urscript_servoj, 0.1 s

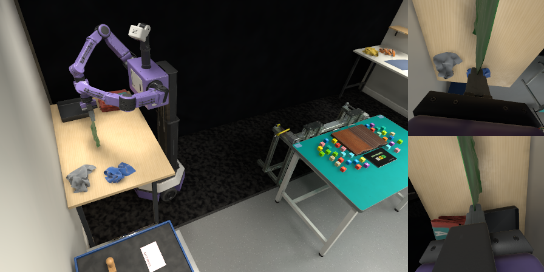R joints 153 21 23 110 -8 -62 -38, 462 -163 1083, -4 14 -99, 99 -13 -6, 2. L joints 107 26 78 94 56 124 -76, 494 112 1081, -2 26 -96, -99 12 5, 2. Torso joints 809. Base. Camera 761 1651 2219, -47 -60 -65, -83 56 8
servoj([2.6620, 0.3700, 0.3947, 1.9191, -0.1426, -1.0883, -0.6550]) # right
rq_move(250) # right
servoj([1.8676, 0.4599, 1.3695, 1.6371, 0.9853, 2.1630, -1.3197]) # left
rq_move(250) # left
set_torso([0.809])
set_base([0.000, 0.000, 0.0000])

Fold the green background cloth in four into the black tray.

servoj([2.6943, 0.3925, 0.3804, 2.0349, -0.1485, -1.0498, -0.6476]) # right
rq_move(255) # right
servoj([1.8413, 0.5167, 1.3713, 1.7611, 1.0054, 2.1720, -1.2589]) # left
rq_move(255) # left
